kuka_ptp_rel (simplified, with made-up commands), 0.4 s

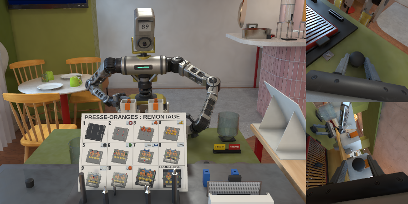R joints -47 38 -12 140 150 -19 141, 257 -85 207, 64 75 13, 0 -17 99, 55. L joints 66 48 -102 72 123 -90 -135, 327 260 20, -66 -38 -65, -50 87 0, 41. Torso joints 351. Base. Camera 1909 116 762, -95 -3 -31, -3 100 -2

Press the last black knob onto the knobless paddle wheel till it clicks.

R: PTP_REL {A1 2.55, A2 13.26, A3 4.15, A4 -0.93, A5 4.17, A6 -3.45, A7 7.85}
R: GRIP(55.5)
L: PTP_REL {A1 1.69, A2 2.34, A3 1.03, A4 3.56, A5 0.46, A6 -0.87, A7 2.82}
L: GRIP(32.1)
